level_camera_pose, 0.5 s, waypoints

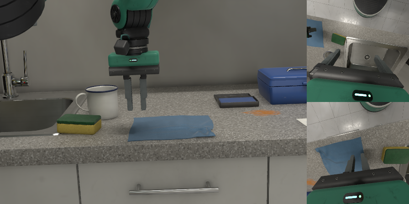R -48 239 998, 1 100 0, -100 1 4, 20. L -332 40 1019, 0 100 0, -100 0 1, 110. Camera 1221, -1 23 97, 100 4 0
R488560499501600500400501504020 L417510505500600500400500501110

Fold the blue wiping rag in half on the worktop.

R485571495499600499400499499020
